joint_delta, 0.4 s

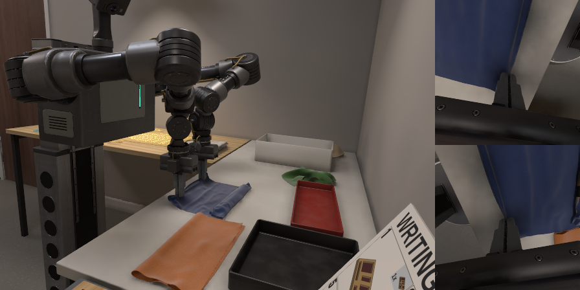R joints 102 -7 -113 122 -65 -5 126, 349 -7 812, 5 0 -100, 100 0 5, 2. L joints 104 17 -123 141 -63 -16 118, 342 173 811, 6 0 -100, -100 -1 -6, 2. Torso joints 655. Base. Camera 769 -762 1161, -36 91 -22, 92 38 5

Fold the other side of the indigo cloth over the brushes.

R507503506504498507501498 L509502505502500511500499 B500500500
